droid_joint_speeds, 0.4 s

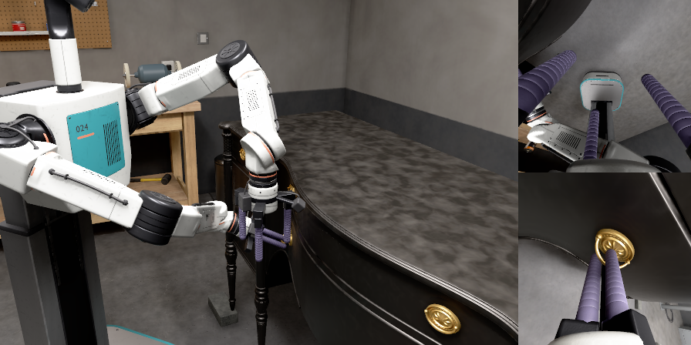R joints 69 -11 64 82 -23 79 -7, 548 316 755, 80 43 -42, 37 21 91, 10. L joints 117 12 56 86 98 79 -127, 615 -14 937, 0 0 -100, 26 -97 0, 111. Torso joints 709. Camera 990 -897 1476, -37 86 -35, 92 40 0

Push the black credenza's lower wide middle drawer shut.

[0.01, 0.02, 0.00, 0.03, 0.00, 0.02, 0.00, 0.57, 0.00, 0.00, 0.00, 0.00, 0.00, 0.00, 0.00, 0.05, 0.000]
